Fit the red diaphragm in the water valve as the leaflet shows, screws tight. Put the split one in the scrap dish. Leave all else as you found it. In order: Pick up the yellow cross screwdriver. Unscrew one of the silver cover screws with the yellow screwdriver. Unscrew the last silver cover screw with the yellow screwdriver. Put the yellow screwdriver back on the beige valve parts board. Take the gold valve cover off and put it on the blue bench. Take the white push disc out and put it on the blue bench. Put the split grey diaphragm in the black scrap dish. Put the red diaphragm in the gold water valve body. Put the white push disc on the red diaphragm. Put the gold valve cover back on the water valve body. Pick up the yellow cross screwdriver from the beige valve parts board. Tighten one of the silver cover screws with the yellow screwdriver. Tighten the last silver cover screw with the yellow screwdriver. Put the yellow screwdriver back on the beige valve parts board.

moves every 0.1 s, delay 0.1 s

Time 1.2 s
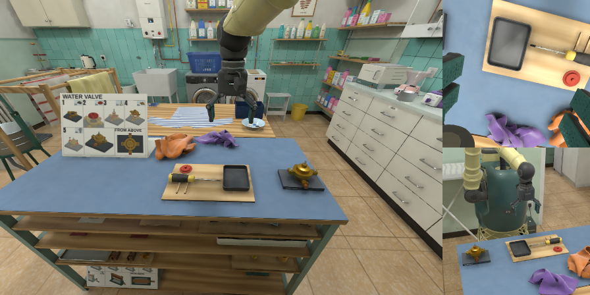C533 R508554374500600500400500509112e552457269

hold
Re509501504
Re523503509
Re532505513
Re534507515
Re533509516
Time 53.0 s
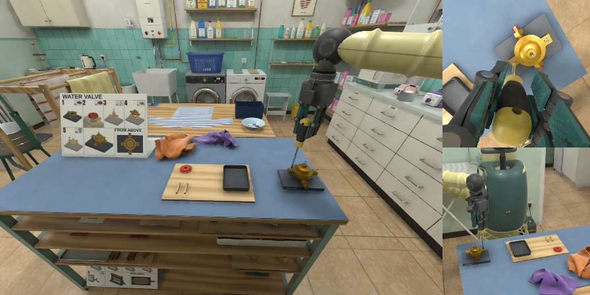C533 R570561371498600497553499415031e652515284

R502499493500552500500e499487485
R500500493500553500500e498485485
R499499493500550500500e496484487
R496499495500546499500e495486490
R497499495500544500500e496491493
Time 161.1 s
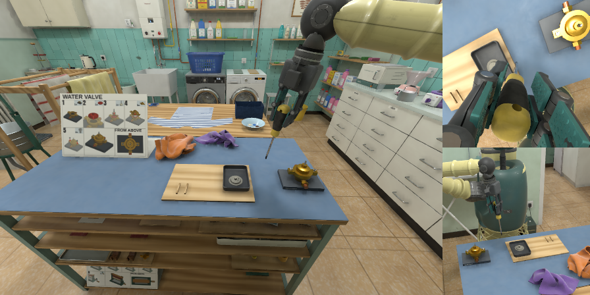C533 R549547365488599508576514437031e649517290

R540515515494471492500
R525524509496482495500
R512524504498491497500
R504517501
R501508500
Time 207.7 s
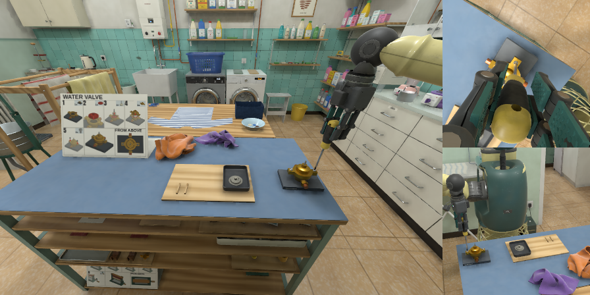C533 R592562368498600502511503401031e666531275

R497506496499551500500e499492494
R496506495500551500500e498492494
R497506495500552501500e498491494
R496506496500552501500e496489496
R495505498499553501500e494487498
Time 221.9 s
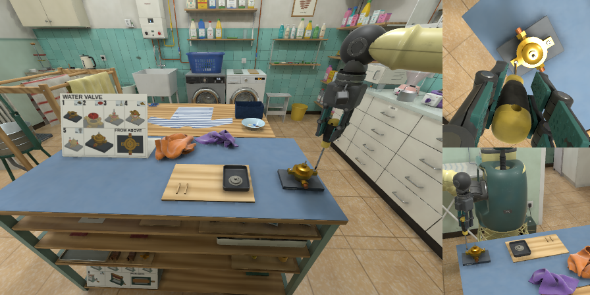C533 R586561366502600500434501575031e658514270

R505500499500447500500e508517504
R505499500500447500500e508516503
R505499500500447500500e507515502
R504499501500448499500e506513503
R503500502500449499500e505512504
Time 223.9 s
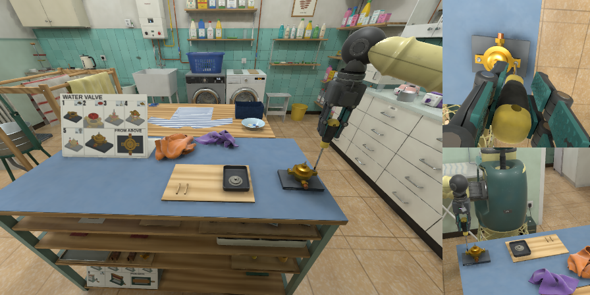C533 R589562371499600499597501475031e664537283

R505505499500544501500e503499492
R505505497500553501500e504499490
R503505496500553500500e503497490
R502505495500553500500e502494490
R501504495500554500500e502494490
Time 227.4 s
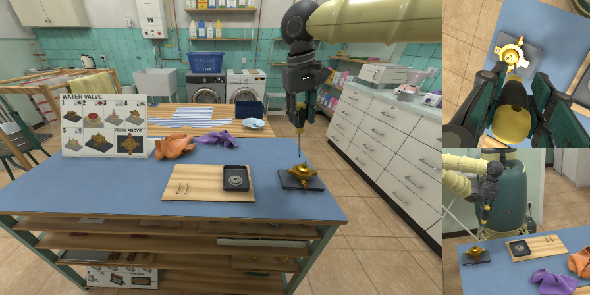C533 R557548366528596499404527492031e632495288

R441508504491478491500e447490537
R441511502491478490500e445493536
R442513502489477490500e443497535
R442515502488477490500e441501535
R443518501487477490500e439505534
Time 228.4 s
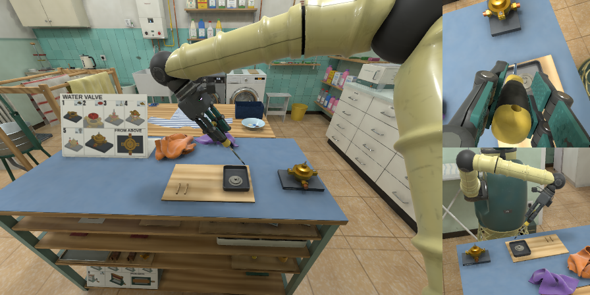C533 R496564369562578497458530414031e567493323

R450527504482481491500e430514509
R453529502483483491500e423505495
R462530500487487493500e430501487
R474532500492491495500e451505492
R489527501496495498500e476508500
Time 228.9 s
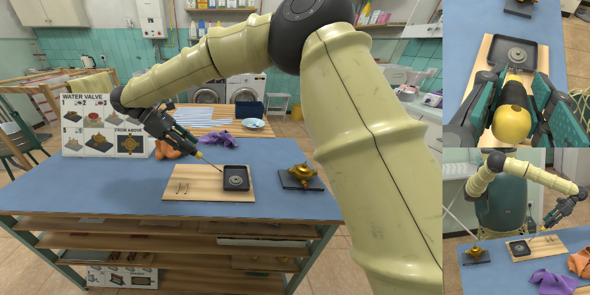C533 R471578371575566496491504400031e530498325

R497522499
R496516498
R492514498500500500500
R490515500
R490518500
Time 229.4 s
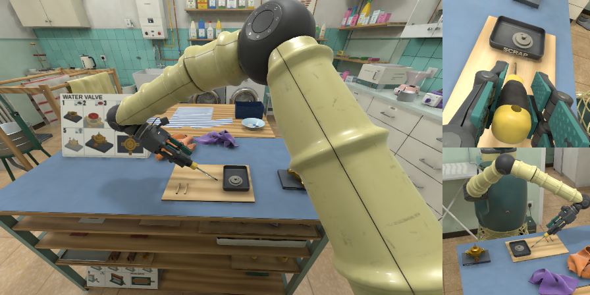C533 R465589371577563497495500400031e520503326

R492517500
R493517501e497511507
R493518502
R494519502
R495518500
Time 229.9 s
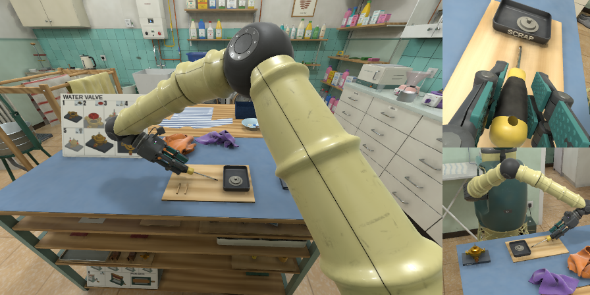C533 R461599371577563496495500400031e515509329

R496518500
R497517500e502512508
R498514500e507514511
R499509500e506509508
hold
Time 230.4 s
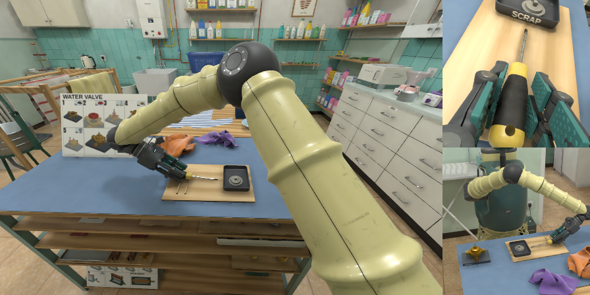C533 R459607371578563496495500400031e513516332

hold
hold
R500500500500500502516
hold
hold
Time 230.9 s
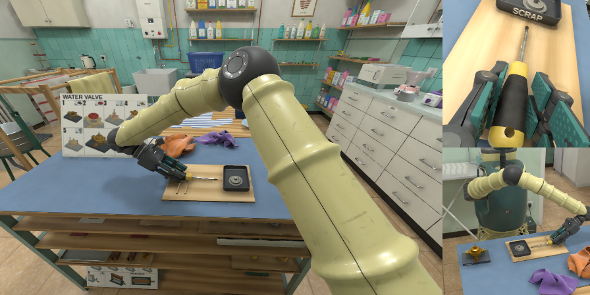C533 R458609371577564497495500400036e513516333

hold
R500499500500500500500
R500494499
R500488499
R500481499
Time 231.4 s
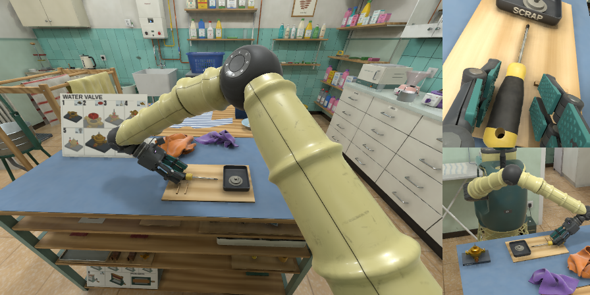C533 R458608371577564497495500400047e514516333

R499475499e505489494
R497468499500500503500e509486494
R493462500500500507500e513482492
R485456501501500514500e519479492
R477454501501500521500e526480494
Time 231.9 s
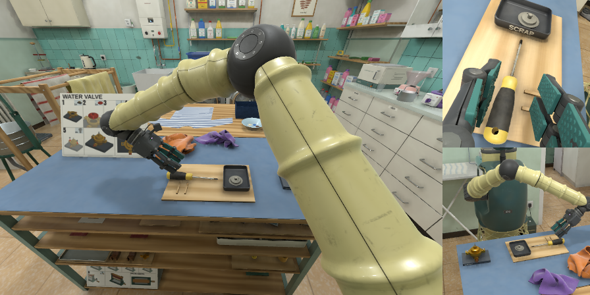C533 R457593370573568497496500400047e518508329

R477458502501500522500e527484497
R481467501500500519500
R485478501500500514500
R490485501500501510500
R495492500
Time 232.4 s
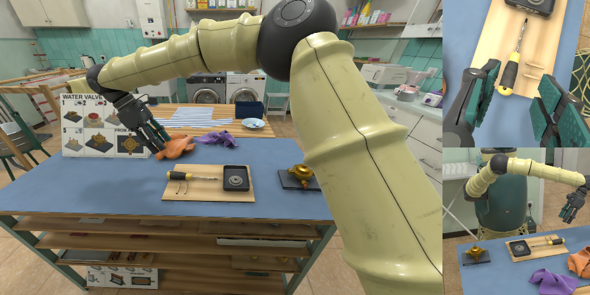C533 R446573371547588498496500400047e529501327

R499497500500500502500
hold
hold
hold
hold
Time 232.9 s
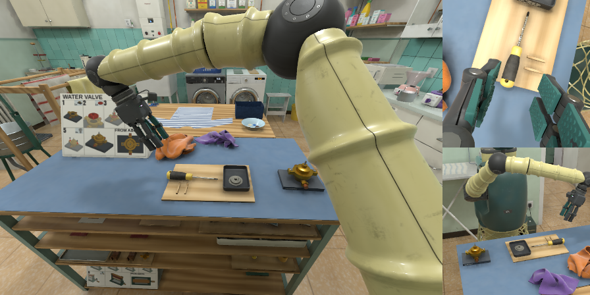C533 R445571371542591498496500400047e530500327

hold
hold
hold
hold
hold
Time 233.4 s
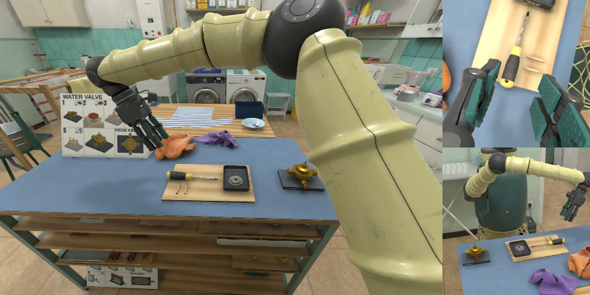C533 R445571371542591498496500400047e530500327

hold
hold
hold
hold
hold
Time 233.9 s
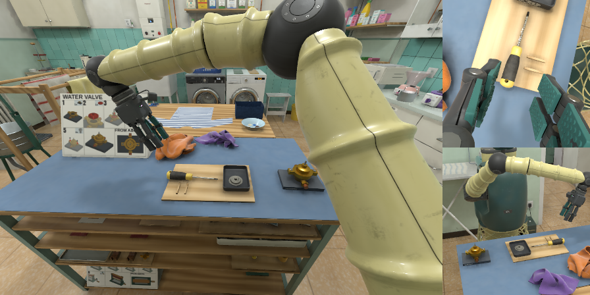C533 R445571371542591498496500400047e530500327

done
